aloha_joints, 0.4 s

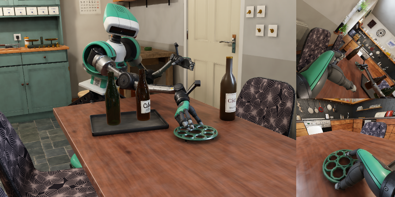R joints 78 22 -5 31 -39 -56 113, 771 -584 775, 62 -28 -73, -21 -96 20, 96, tips 16 -11 123, 24 104 125, 6 107 125, -10 40 66, -21 39 60. L joints 34 35 -11 123 78 -44 58, 541 52 945, -3 -99 -13, -100 3 -3, 96, tips 15 12 123, 21 -106 124, 4 -106 125, -13 -107 122, -28 -104 102. Torso joints 113. Camera 1049 -1852 1238, -35 90 -25, 93 36 -3
[0.594, 0.611, -0.200, 2.139, 1.367, -0.771, 1.006, 1.00, 0.015, 0.012, 0.123, 0.021, -0.106, 0.124, 0.004, -0.106, 0.125, -0.013, -0.107, 0.122, -0.028, -0.104, 0.102, 1.367, 0.385, -0.081, 0.536, -0.673, -0.973, 1.967, 1.00, 0.016, -0.011, 0.123, 0.024, 0.104, 0.125, 0.006, 0.107, 0.125, -0.010, 0.040, 0.066, -0.021, 0.039, 0.060, 0.113]

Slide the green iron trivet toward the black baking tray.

[0.598, 0.609, -0.203, 2.137, 1.364, -0.772, 1.007, 1.00, 0.015, 0.012, 0.123, 0.021, -0.106, 0.124, 0.004, -0.106, 0.125, -0.013, -0.107, 0.122, -0.028, -0.104, 0.102, 1.439, 0.391, -0.097, 0.396, -0.700, -0.908, 2.025, 0.90, 0.015, -0.007, 0.124, 0.024, 0.106, 0.124, 0.004, 0.102, 0.126, -0.010, 0.040, 0.066, -0.021, 0.040, 0.059, 0.113]
